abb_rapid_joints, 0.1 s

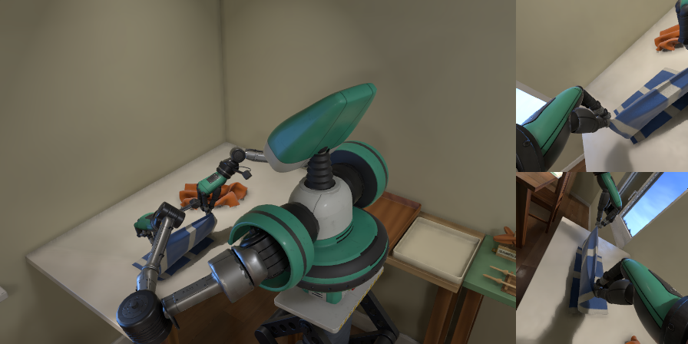R joints 55 45 -52 99 86 -60 -31, 508 -77 136, 5 15 -99, 34 93 16, 0, tips 14 42 125, 25 52 126, 5 47 126, -10 43 56, -22 42 51. L joints 57 60 -59 125 36 -68 56, 506 166 164, 17 -3 -98, -98 13 -17, 0, tips 15 -39 126, 24 -50 126, 8 -49 127, -10 -43 56, -22 -42 51. Torso joints 276. Base. Camera -424 848 1072, 52 -68 -51, -79 -61 0
T_ROB_R: MoveAbsJ [55.2,44.8,-52.4,99.3,86.2,-59.6,-31.3], vmax, fine, tool0;
T_ROB_R: g_MoveTo 0.0;
T_ROB_R: Set_thumb [14.1,42.5,125.4];
T_ROB_R: Set_index [24.9,52.5,126.4];
T_ROB_R: Set_middle [5.0,47.3,126.0];
T_ROB_R: Set_ring [-9.7,42.9,55.8];
T_ROB_R: Set_little [-21.8,41.8,50.9];
T_ROB_L: MoveAbsJ [57.2,60.3,-59.2,124.6,35.9,-67.9,55.7], vmax, fine, tool0;
T_ROB_L: g_MoveTo 0.0;
T_ROB_L: Set_thumb [14.9,-38.7,126.3];
T_ROB_L: Set_index [24.3,-49.8,125.5];
T_ROB_L: Set_middle [8.3,-49.5,126.7];
T_ROB_L: Set_ring [-9.7,-43.3,55.7];
T_ROB_L: Set_little [-21.8,-41.9,51.1];
Set_torso [275.7];
Set_base [0.0,0.0,0.0];

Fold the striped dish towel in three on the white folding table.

T_ROB_R: MoveAbsJ [54.7,45.0,-52.5,99.8,86.1,-59.2,-31.3], vmax, fine, tool0;
T_ROB_R: Set_thumb [16.4,64.0,117.2];
T_ROB_R: Set_index [20.4,38.6,120.8];
T_ROB_R: Set_middle [5.0,37.9,120.7];
T_ROB_R: Set_ring [-9.8,42.5,55.8];
T_ROB_R: Set_little [-21.5,41.8,50.9];
T_ROB_L: MoveAbsJ [56.6,60.8,-59.3,125.0,35.6,-67.5,56.0], vmax, fine, tool0;
T_ROB_L: Set_thumb [17.4,-63.9,117.0];
T_ROB_L: Set_index [21.5,-40.9,121.6];
T_ROB_L: Set_middle [5.5,-39.0,121.0];
T_ROB_L: Set_ring [-9.8,-43.5,55.5];
T_ROB_L: Set_little [-21.3,-41.1,51.3];
Set_base [-0.2,0.0,0.0];
